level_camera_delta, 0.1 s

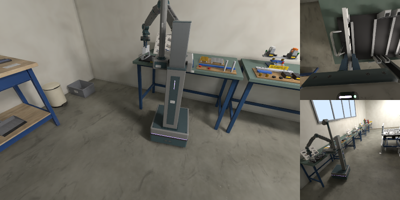R -59 413 1794, -2 100 -4, 92 1 -40, 11. Base. Camera 569, 0 57 82, 100 0 0

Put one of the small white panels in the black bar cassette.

R501504501500500500489
